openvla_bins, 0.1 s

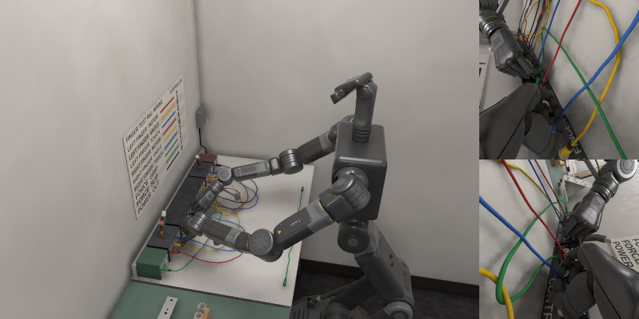R -198 254 2002, -63 68 38, -22 31 -92, 0, tips 20 36 105, 20 54 106, 7 45 63, -10 42 57, -22 41 51. L -233 334 1873, -60 64 47, -23 42 -88, 0, tips 20 -37 105, 21 -53 107, 7 -45 63, -10 -42 56, -22 -42 51. Base. Camera 1296, -1 -85 -53

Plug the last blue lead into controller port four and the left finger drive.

130 129 127 128 128 128 0 128 124 129 127 132 130 128 127 131 128 128 130 128 127 131 129 128 128 128 128 128 0 128 132 129 127 124 129 128 129 131 128 128 130 128 129 130 128 128 128
